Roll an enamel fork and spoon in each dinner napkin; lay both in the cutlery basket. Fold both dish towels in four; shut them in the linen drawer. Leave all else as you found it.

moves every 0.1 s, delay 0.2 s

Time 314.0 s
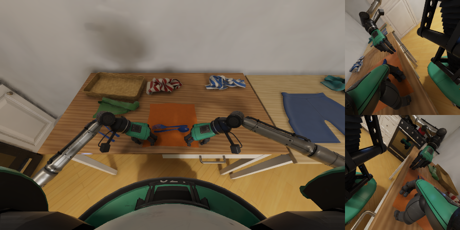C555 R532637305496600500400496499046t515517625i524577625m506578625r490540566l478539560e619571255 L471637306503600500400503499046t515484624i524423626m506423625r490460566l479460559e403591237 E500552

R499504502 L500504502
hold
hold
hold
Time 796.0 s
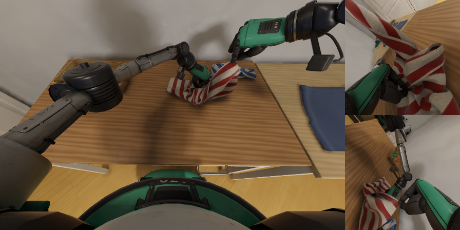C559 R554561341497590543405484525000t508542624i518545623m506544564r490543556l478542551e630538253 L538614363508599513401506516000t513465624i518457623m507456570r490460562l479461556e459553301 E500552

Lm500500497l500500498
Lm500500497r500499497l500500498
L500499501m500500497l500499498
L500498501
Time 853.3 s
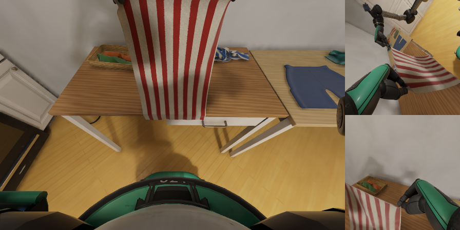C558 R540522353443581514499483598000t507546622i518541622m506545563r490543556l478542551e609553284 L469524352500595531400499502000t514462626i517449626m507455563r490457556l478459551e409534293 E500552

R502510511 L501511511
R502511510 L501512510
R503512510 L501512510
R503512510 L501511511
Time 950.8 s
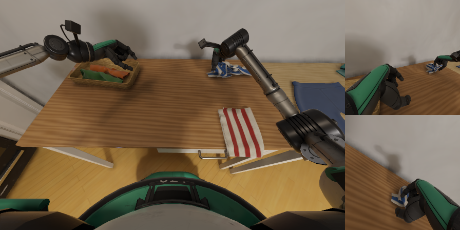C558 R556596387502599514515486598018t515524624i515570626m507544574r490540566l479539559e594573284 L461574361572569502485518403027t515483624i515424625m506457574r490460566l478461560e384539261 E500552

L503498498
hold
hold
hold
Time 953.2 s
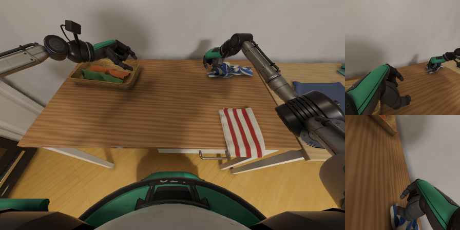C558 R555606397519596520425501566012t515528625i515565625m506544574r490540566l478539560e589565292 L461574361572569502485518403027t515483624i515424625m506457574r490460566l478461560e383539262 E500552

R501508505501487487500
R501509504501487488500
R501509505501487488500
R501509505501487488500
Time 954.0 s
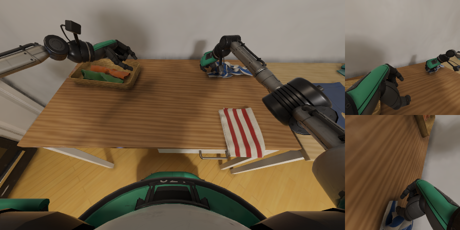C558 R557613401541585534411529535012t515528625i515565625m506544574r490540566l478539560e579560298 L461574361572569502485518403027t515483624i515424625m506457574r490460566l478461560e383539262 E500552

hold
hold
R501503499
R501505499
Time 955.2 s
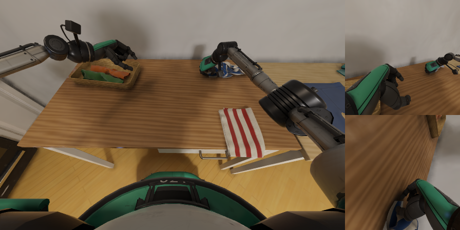C558 R558619401543582537411533531012t515528625i515565625m506544574r490540566l478539560e578562298 L461574361572569502485518403027t515483624i515424625m506457574r490460566l478461560e383539262 E500552

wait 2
R503502501i500502501
R506502502
R508502503
R508503503
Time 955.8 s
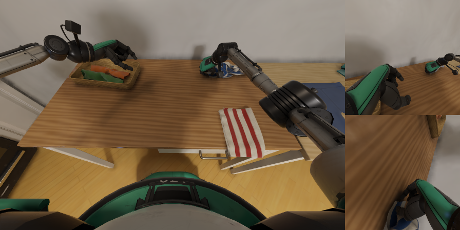C558 R558619401543582537411533531011t515528625i515564625m506544574r490540566l478539560e578562298 L461574361572569502485518403027t515483624i515424625m506457574r490460566l478461560e383540262 E500552

R506503502i500502500
R504503501
hold
Ri499503501
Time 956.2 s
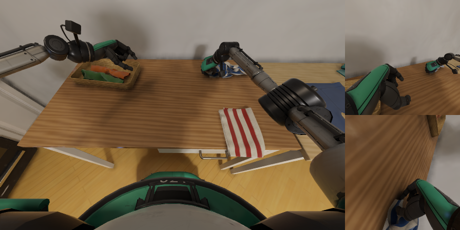C558 R560619402543582537411532531012t515528625i515565625m506544574r490540566l478539560e577561299 L461574361572569502485518403027t515483624i515424625m506457574r490460566l478461560e383540262 E500552

Rt500504500i500500501
Rt500506500i500497501
Ri500495500
Rt500505500i501493500
Rt500505500i501493500
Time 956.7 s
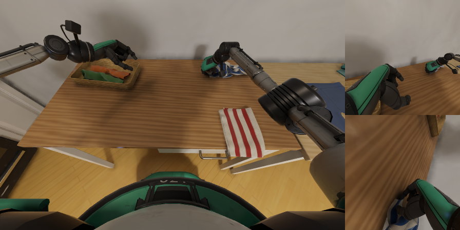C558 R560619402543582537411532531008t515531625i515564626m506544574r490540566l478539560e577561299 L461574361572569502485518403027t515483624i515424625m506457574r490460566l478461560e383540262 E500552

Rt500505500i501494500
Rt500505500i501494500
Rt500505500i501494499
Rt500505500i501494499
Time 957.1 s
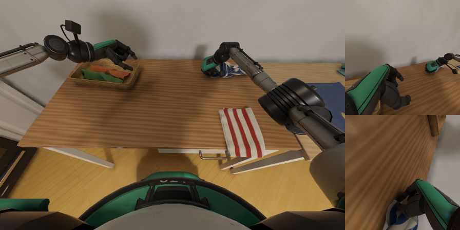C558 R561620402543582537411533531000t515537625i516556626m506544574r490540566l478539560e577561299 L461574361572569502485518403027t515483624i515424625m506457574r490460566l478461560e383539262 E500552

Rt500507499i501494498
Rt500507499
Rt500506498i500496499
Rt501512495i502489496m501500498r500500498l501500499
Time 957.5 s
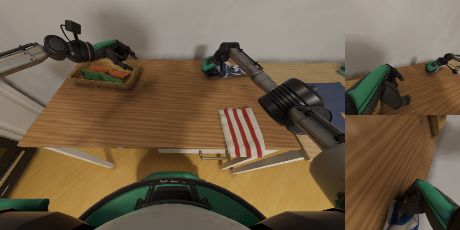C558 R561620402543582537411533531000t515539626i517553626m506544574r490540566l478539560e577561299 L461574361572569502485518403027t515483624i515424625m506457574r490460566l478461560e383539262 E500552

Rt502515494i503485495m501500497r500500497l501500497
R499498500t501508497i501491497
R497494499500500502500i501492497m500500497r500500497l501500497
R495489498500500503500t502510497i501490496m500500497r500500497l501500497
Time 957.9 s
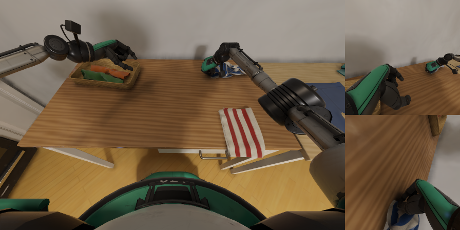C558 R561620402543582537411533531000t514542624i517551625m506544572r490540565l479539558e577561299 L461574361572569502485518403027t515483624i515424625m506457574r490460566l478461560e383539262 E500552

R493487497499500504500t503513496i502488496m500500497r500500497
R492487497499500505500t503518495i502486495m500500497r500500497l500500498
R492487498499501505500t503520494i502485494m500500497r500500497l500500498
R493487498500501504500t502503499i500501500m500500497l500501498
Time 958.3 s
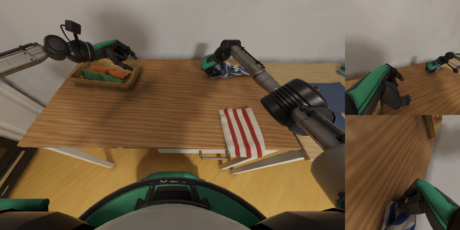C558 R559617401540584537410530531000t513540625i518549625m507544569r491540561l480539555e578561298 L461574361572569502485518403027t515483624i515424625m506457574r490460566l478461560e383539262 E500552

R493487497500501504500i499501500m500500501r499502501l500501501
R493489497499500504500t503507497i501495498m500499504r499501504l500500503
R495493498499500503500t503520492i503481492m500500502r499501502l500500502
Rm500501498r500501498l500501499
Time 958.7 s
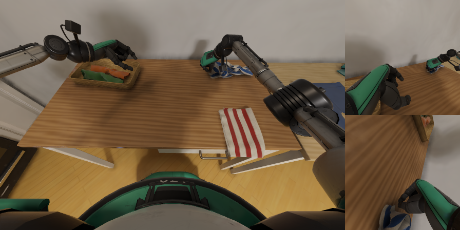C558 R556612400535586536408524532000t513541625i517552626m507544566r490540559l479540553e581561297 L461574361572569502485518403027t515483624i515424625m506457574r490460566l478461560e383539262 E500552

Rm500500497l500501498
Rm500500497l500501498
Rm500500497r500501498l500501498
Rr500501498
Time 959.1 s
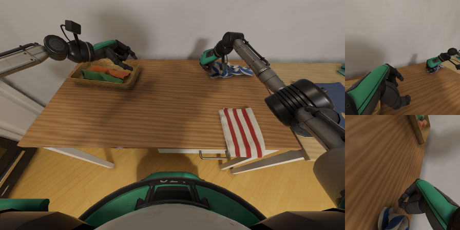C558 R554610400533588535408522531000t512543624i517551625m507544566r490542559l478541554e581561298 L461574361572569502485518403027t515483624i515424625m506457574r490460566l478461560e383539262 E500552

Rm500501498r500501498l500501498
R499499500
hold
hold
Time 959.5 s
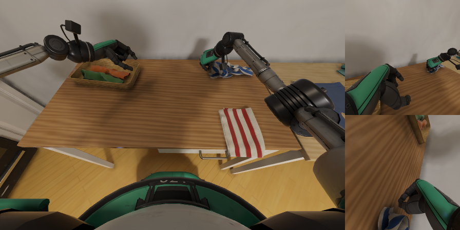C558 R554610400533588535408522531000t512543624i517551625m507545563r490543557l478542551e581561298 L461574361572569502485518403027t515483624i515424625m506457574r490460566l478461560e383539262 E500552

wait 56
R501500500500501500500
R503500500500507503500t505513495i502486494m500500501r500500501l501499501
R505500499500513506500t504499499i500500499m500499505r500498503l500500503
R506500499500516507500t503485500i498515500m500498508r500498507l501498507e510503495
R507500499500517507500t502482500i497519500m500500506r500499505l501498507
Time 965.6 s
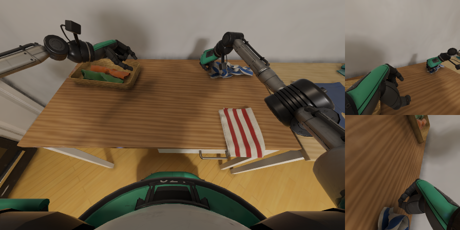C558 R555610400533588534409521535000t512543624i518551625m507545563r490543556l478542551e581561297 L461574361572569502485518403027t515483624i515424625m506457574r490460566l478461560e383539262 E500552

R507499499499517507500m500500506r500500503
R507500499499517507500m500500505r500500502l500499503
R506499499500517508500t500497500m500499503r500500502
R507500499500517508500r500500502
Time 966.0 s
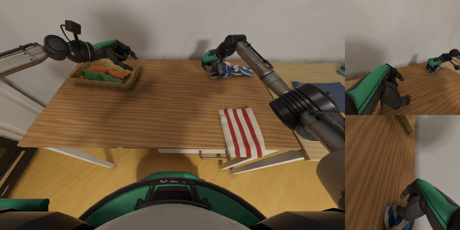C558 R557610399531592525418513555014t515527624i516568625m507544571r490541563l479540558e584562295 L461574361572569502485518403027t515483624i515424625m506457574r490460566l478461560e383539262 E500552

R508500499500517507500r500500502
R507500499499517507500
R506500499500516507500
R506501499500516507500
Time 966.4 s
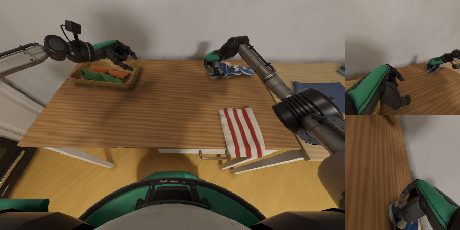C558 R560610399526595518433505574018t515524624i515570625m507543574r490541565l479539560e587564293 L461574361572569502485518403027t515483624i515424625m506457574r490460566l478461560e383539262 E500552

R505502499501516505500
R503503500502516503500
R502504500503515502500
R501505500503515502500
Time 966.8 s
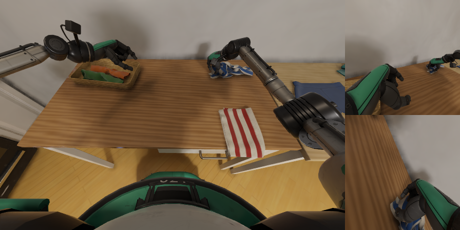C558 R562611398520597512451499587018t515524624i515570625m507543574r490541566l479539560e588566292 L461574361572569502485518403027t515483624i515424625m506457574r490460566l478461560e383539262 E500552

R502504500503515502500
R502505500503515502500
R502504500504515502500
R502506499503514502500
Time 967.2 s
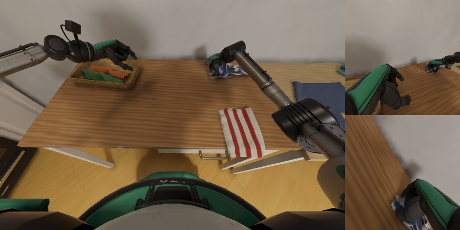C558 R563613398520597512472494596018t515524624i515570625m507543574r490541566l479539560e588569290 L461574361572569502485518403027t515483624i515424625m506457574r490460566l478461560e383539262 E500552

R501507499502509501500
R501508500
R501510500
R502510499
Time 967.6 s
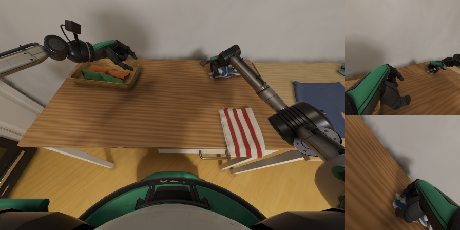C558 R564615398519597512490490599018t515524624i515570625m507543574r490541566l479539560e587572289 L461574361572569502485518403027t515483624i515424625m506457574r490460566l478461560e383539262 E500552

R502510500
R502509500
hold
hold
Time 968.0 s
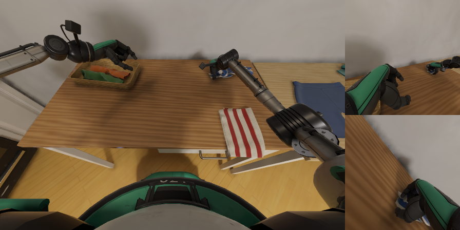C558 R564619398519597512490490599018t515524624i515570625m507543574r490541566l479539560e586573288 L461574361572569502485518403027t515483624i515424625m506457574r490460566l478461560e383539262 E500552

R501503500
hold
Rt501502501i500497500
Rt501504500i500495500
hold
Rt501505500i500495500
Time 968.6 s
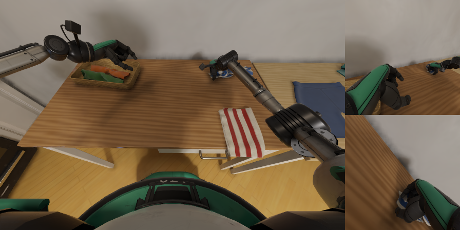C558 R564620398519597512490490599017t515524624i515569625m507543574r490541566l479539560e586573289 L461574361572569502485518403027t515483624i515424625m506457574r490460566l478461560e383540262 E500552

Ri500495500
Rt500505500i500495500
Rt500506500i500494500
Rt501506500i501494500
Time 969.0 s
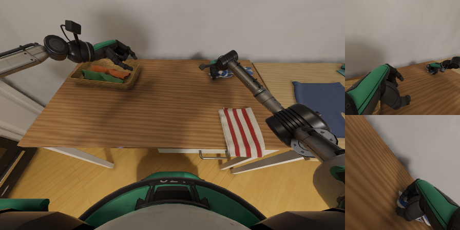C558 R564620398519597512490490599011t514527625i516562626m507543574r490541566l479539560e586573289 L461574361572569502485518403027t515483624i515424625m506457574r490460566l478461560e383540263 E500552

Rt501506500i501494500
Rt502507500i501494500
Rt501507500i500494500
Rt501507500i500494499
